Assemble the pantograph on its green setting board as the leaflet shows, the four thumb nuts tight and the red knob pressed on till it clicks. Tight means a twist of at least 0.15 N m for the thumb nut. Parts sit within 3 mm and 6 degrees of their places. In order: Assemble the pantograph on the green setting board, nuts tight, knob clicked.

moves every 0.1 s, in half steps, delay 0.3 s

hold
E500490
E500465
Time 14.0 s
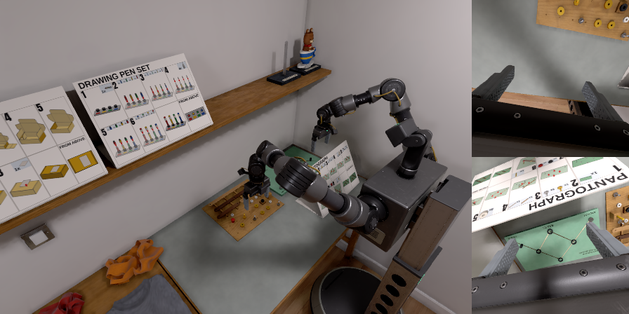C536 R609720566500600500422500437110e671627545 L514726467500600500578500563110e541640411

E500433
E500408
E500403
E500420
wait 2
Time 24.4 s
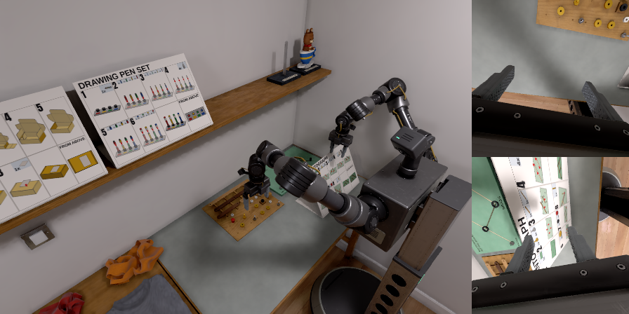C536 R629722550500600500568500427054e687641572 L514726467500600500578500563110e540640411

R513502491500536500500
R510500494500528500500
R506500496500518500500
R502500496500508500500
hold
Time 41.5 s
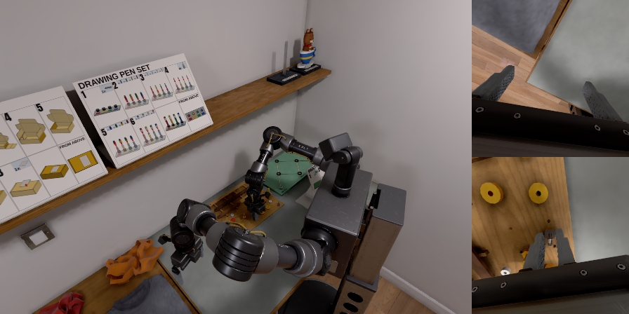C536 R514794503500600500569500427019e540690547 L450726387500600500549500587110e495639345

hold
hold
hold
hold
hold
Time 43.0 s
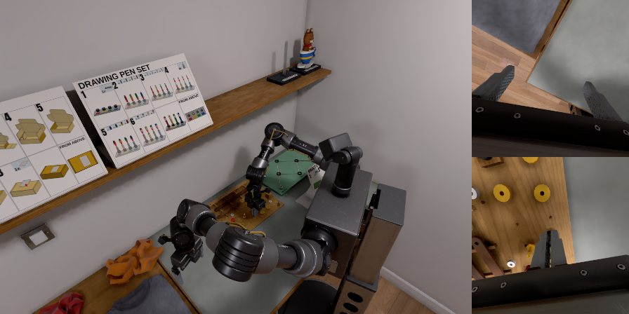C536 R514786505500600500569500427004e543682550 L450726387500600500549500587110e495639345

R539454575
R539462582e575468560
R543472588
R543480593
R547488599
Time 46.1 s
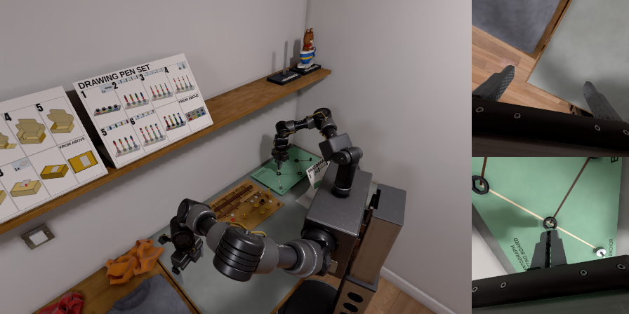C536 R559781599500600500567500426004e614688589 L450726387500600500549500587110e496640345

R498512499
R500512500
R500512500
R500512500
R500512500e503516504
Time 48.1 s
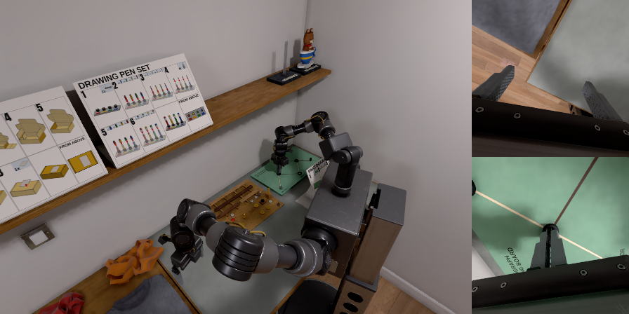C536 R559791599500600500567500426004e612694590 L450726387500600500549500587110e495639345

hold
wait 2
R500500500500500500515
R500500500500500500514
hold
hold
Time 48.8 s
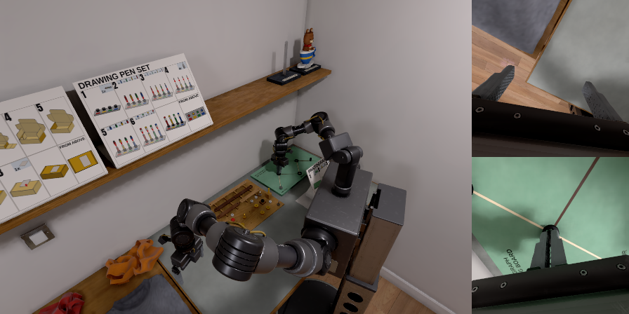C536 R559792599500600500567500426004e612694590 L450726387500600500549500587110e495639345

R501500498
hold
hold
hold
hold
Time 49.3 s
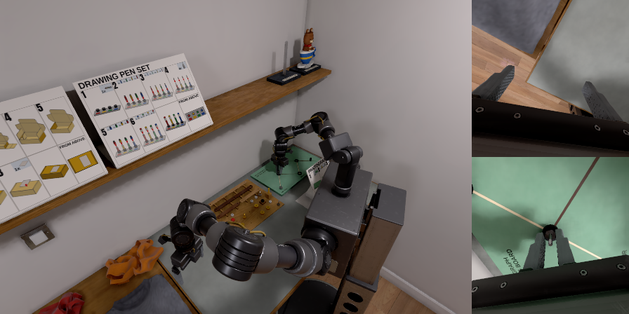C536 R559792599500600500567500426018e612694590 L450726387500600500549500587110e495639345

hold
R500494500
R500488500
R500478500
R498470499
R496458496
R491452491
R483454480
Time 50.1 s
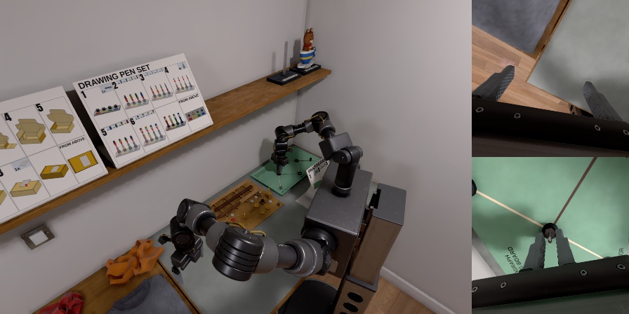C536 R559788599500600500567500426018e613693590 L450726387500600500549500587110e495639345

R472460466
R458470450
R448476438
R441482430
R438484427e436480486
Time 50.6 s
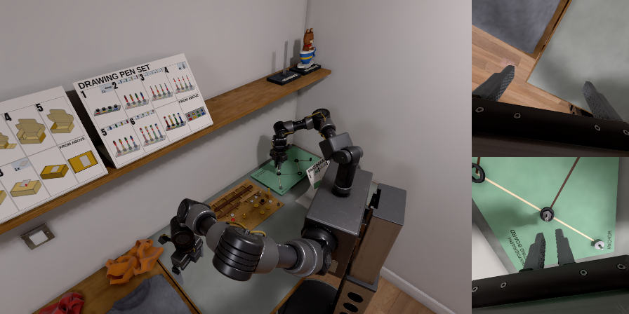C536 R554778593500600500567500426018e610688589 L450725387500600500549500587110e495639345

R439486425500498500500
R442486424
R446490424
R448494425
R452498427
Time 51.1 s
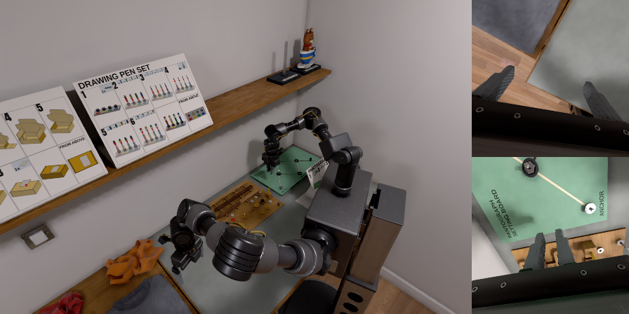C536 R539774575501600501567500426018e595684586 L450726387500600500549500587110e495639345

R456502427499498502500e437494473
R464508433
R470514445500498500500
R478524460
R484530474
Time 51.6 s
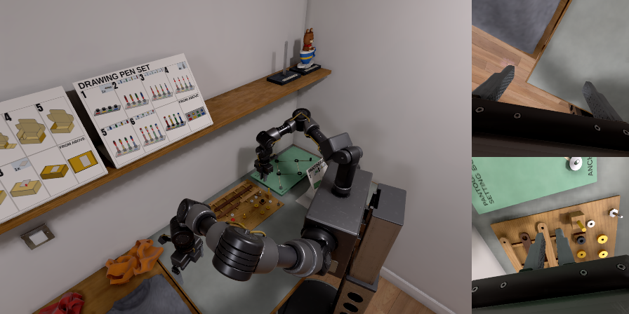C536 R528774557500600501568501427018e579683580 L450726387500600500549500587110e495639345

R493532487
R497528496
R500522500
R500514500
hold
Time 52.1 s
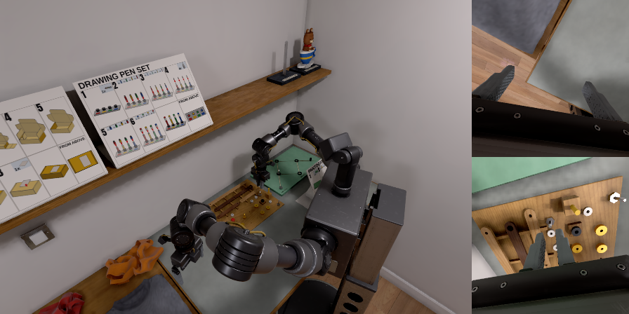C536 R524781551501600501568500427018e573687577 L450726387500600500549500587110e495639345

hold
R502500501
hold
hold
R500500500
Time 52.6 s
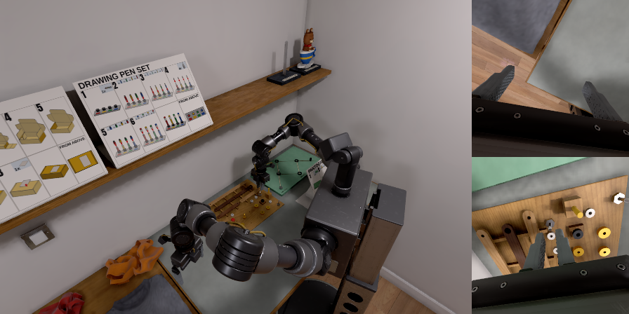C536 R524783551500600501568500427018e572689578 L450726387500600500549500587110e495639345

hold
R500504500
R500508500497498501500
R500516500
R499524502500500500503
R500530500
R500534500500500500500
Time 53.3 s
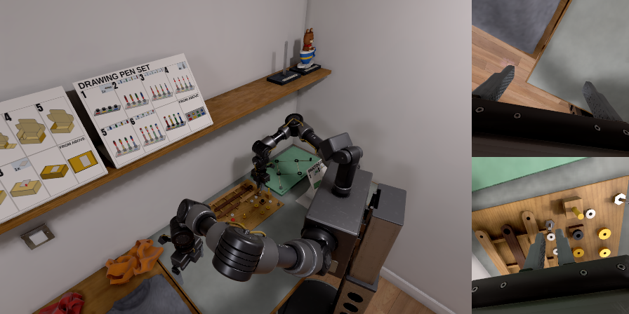C536 R524784551500600500569500428018e573690578 L450726387500600500549500587110e495639345

R500534500
R499530502500498500495
R500520500
R500512500
R500506500
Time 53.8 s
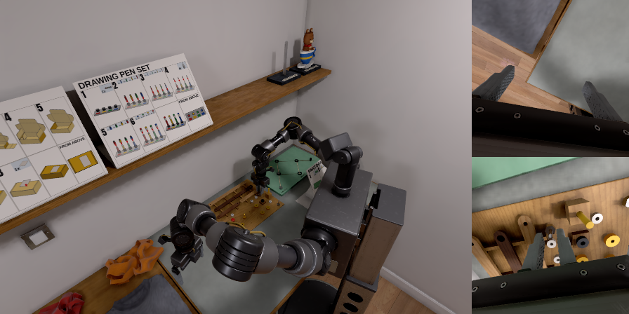C536 R524792551500600500569500428019e571695578 L450726387500600500549500587110e495639345

Re500496500
hold
hold
hold
R500500500500500500484
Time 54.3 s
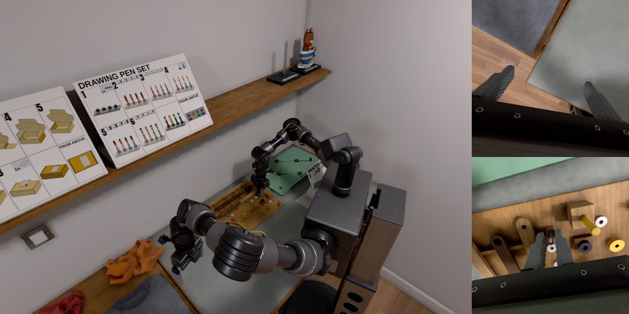C536 R524794551500600500569500428016e571696578 L450726387500600500549500587110e495639345

hold
hold
hold
hold
hold
R500494500
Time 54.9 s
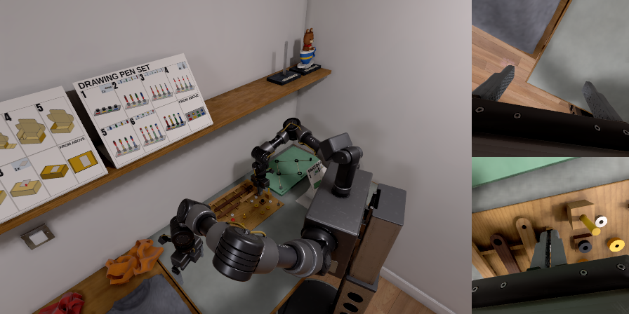C536 R524794551500600500569500428004e571696578 L450726387500600500549500587110e495639345

R500488500
R500478500
R500468500500502500500
R501456503
R502450505
R504446515
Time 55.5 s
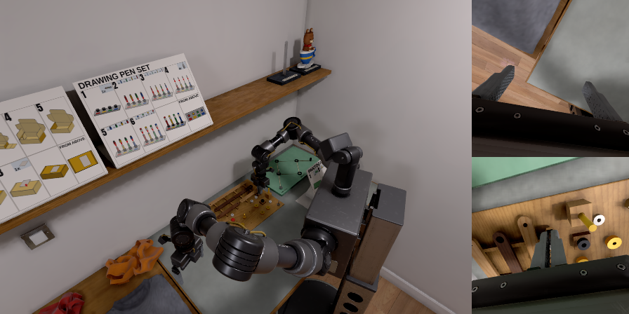C536 R524790551500600500569500428004e572693578 L450726387500600500549500587110e495639345

R505448525
R509454540e530466508
R512462553
R520470568
R527476576
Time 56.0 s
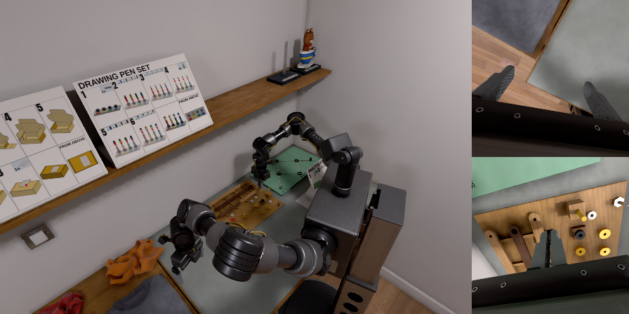C536 R525778556500600500569500428004e576686579 L450726387500600500549500587110e495639345

R532486588
R539494593
R540498598500498500500e554500518
R542498599
R543500597502498501500
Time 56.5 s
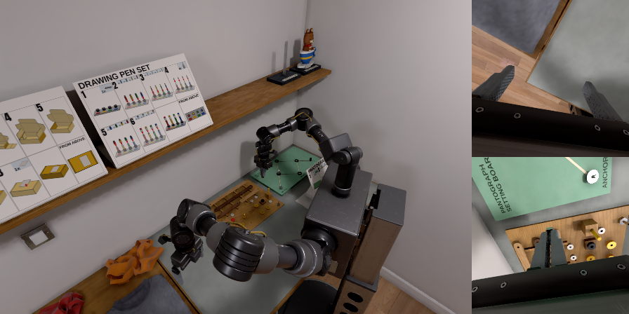C536 R532773575500600500569499427004e588684584 L450726387500600500549500587110e496640345

R545502594
R542502590
R540500585e524500505
R539500580
R539502578
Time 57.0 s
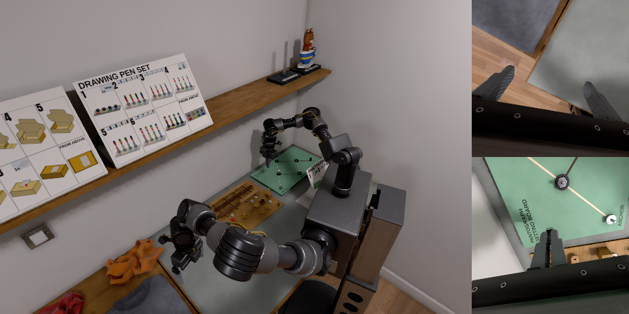C536 R542773599500600500570500428004e599685587 L450726387500600500549500587110e496640345

R541504574
R539502573
R539502573
R538504572
R535508564
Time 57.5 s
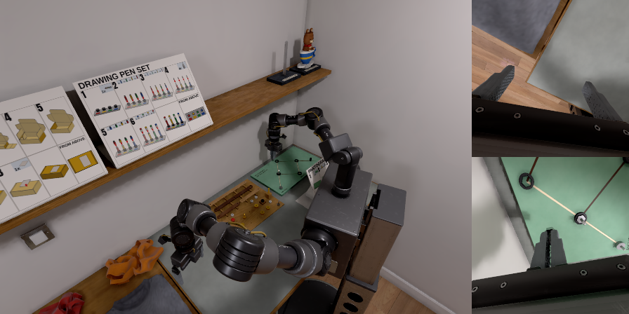C536 R552773617500600500570500428004e602686588 L450726387500600500549500587110e496640345

R528512552
R519518538
R511522528
R504524515
R501522507
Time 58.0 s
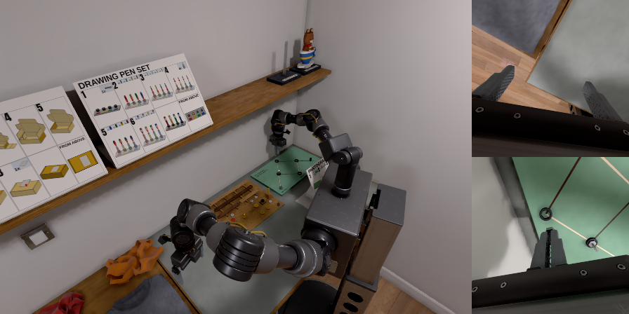C536 R560776632500600500570500428004e600690588 L450726387500600500549500587110e496640345

R499516502
R500510500
hold
hold
hold
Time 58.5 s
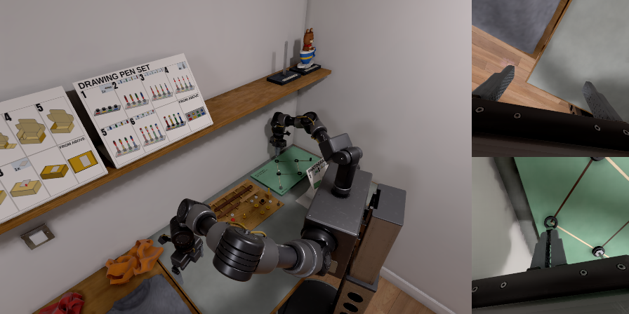C536 R560781634500600500570500428004e598693588 L450726387500600500549500587110e496640345

hold
R500500500
R501504498
R501508498
R501510498500498500500
R500510500
R500512500
R500512500
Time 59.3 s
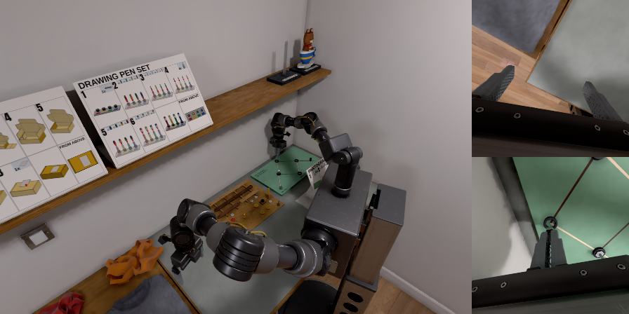C536 R560782634500600500570500428004e598694588 L450726387500600500549500587110e496640345

R500512500
R500512500
R501512498e500518500
R501512498
R503512499
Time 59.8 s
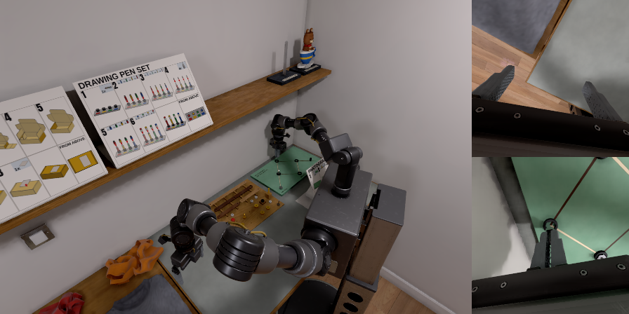C536 R560785634500600500570500429004e598696588 L450726387500600500549500587110e496640345

R500510500
R500510500
R498508499
R500506500
R500506500
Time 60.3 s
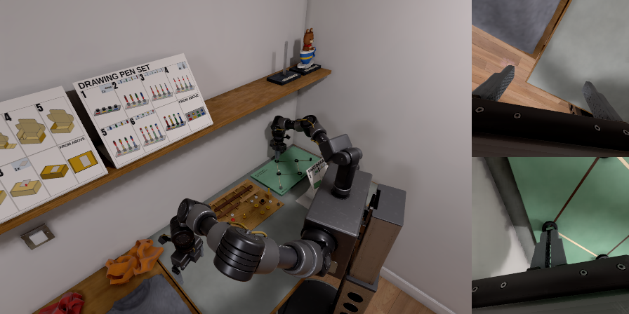C536 R560788633500600500570500429004e598699588 L450725387500600500549500587110e496640345

R500506500
R500508500
R500508500
R500508500
R500506500
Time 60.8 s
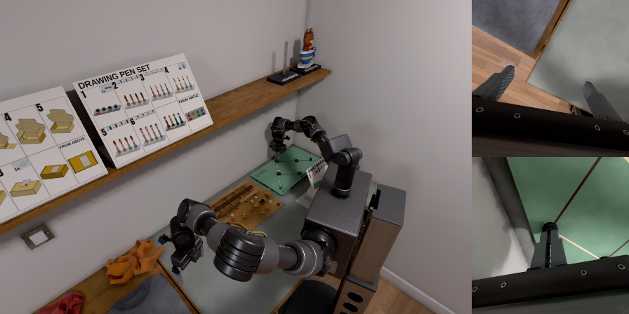C536 R560790634500600500570500429004e597700588 L450726387500600500549500587110e496640345

R500506500
R500504500
R500504500
hold
hold
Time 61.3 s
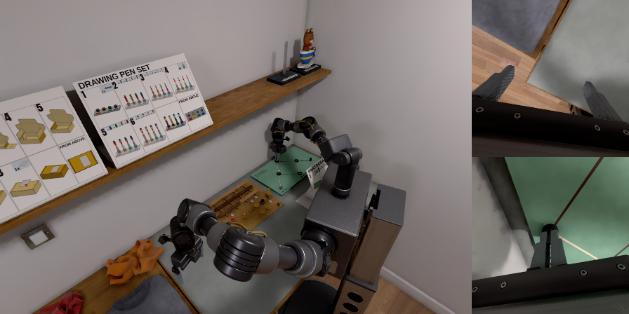C536 R560791634500600500570500429004e597701588 L450726387500600500549500587110e496640345

R500500500
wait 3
R500500500500500500515
R500500500500500500514
hold
hold
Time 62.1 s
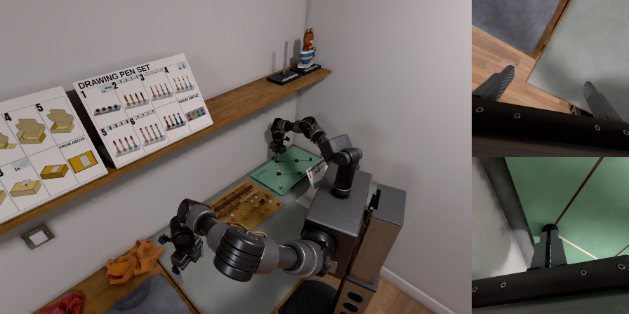C536 R560791634500600500570500429004e597701588 L450726387500600500549500587110e496640345

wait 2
R500498500
R500492500
R501480498
R501468498
R502458492
R501452485
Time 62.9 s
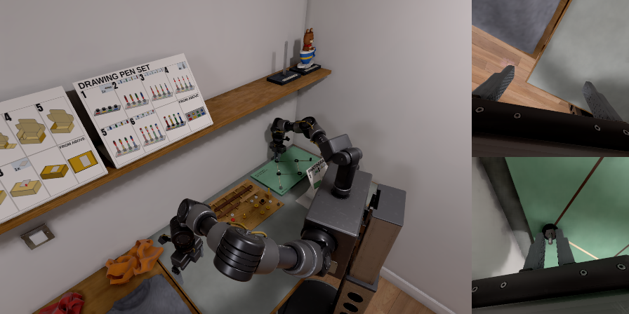C536 R560790634500600500570500429018e597700588 L450726387500600500549500587110e496640345

R500452469
R496456453
R495464433
R495472417
R494480405
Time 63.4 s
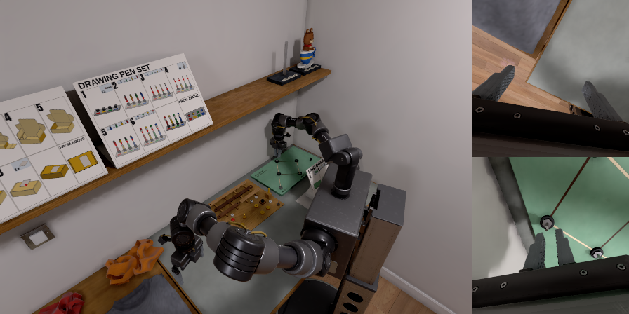C536 R560780630500600500570500429018e604693589 L450726387500600500549500587110e496640345

R491486397e533486501
R489492392e521478497
R489496387
R490498386498502499500
R490498386e492492498
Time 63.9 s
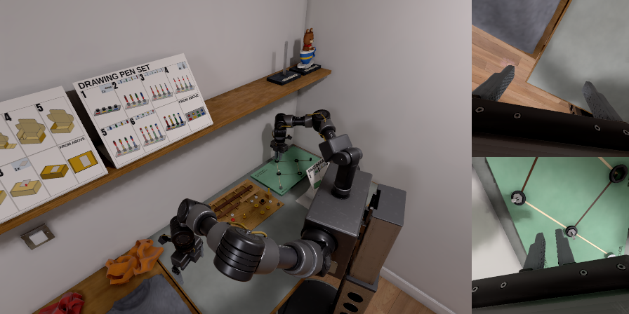C536 R558774608500600501570501429018e614689589 L450725387500600500549500587110e496640345

R490502386
R489502387
R489502387
R490502386e453488492
R490502386
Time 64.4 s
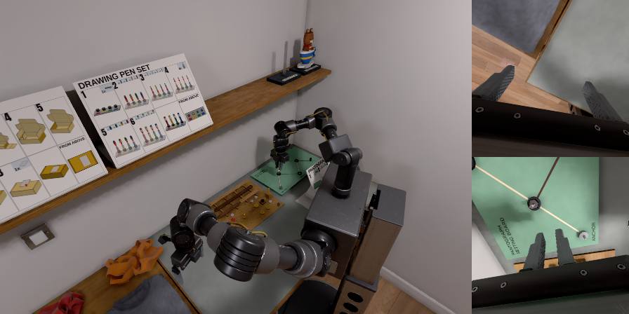C536 R556774581500600501570501428018e612687589 L450725387500600500549500587110e496640345

R489500387
R488502389496502498500
R488504394e416486476
R491510402
R492514413
